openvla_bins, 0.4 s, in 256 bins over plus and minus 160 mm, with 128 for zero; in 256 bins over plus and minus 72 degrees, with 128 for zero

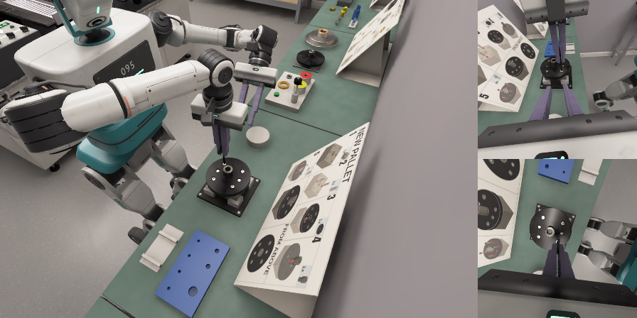R -45 -26 721, 1 62 79, -94 -26 22, 5. L 18 -120 788, -25 97 3, -95 -25 20, 30. Base. Camera 695, -1 -61 -79

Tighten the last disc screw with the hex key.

130 114 98 128 118 115 0 128 128 128 128 128 128 59 128 128 128
